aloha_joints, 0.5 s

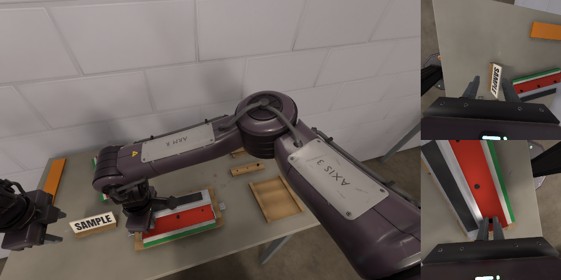R joints 93 -15 -108 80 -73 5 -78, 366 146 53, 0 -1 -100, -99 11 0, 9. L joints 124 94 -125 131 -84 -9 47, 351 367 124, 16 3 -99, 97 17 16, 50. Torso joints 795. Base. Camera 135 -6 628, 69 -8 -72, -11 -99 0
[2.164, 1.638, -2.180, 2.288, -1.474, -0.160, 0.820, 0.46, 1.617, -0.263, -1.879, 1.405, -1.265, 0.092, -1.359, 0.08, 0.795, 0.000, 0.000, 0.000]

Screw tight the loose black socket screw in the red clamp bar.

[2.153, 1.635, -2.185, 2.283, -1.461, -0.168, 0.816, 0.46, 1.600, -0.259, -1.878, 1.394, -1.265, 0.081, -0.281, 0.00, 0.798, 0.000, 0.000, 0.000]
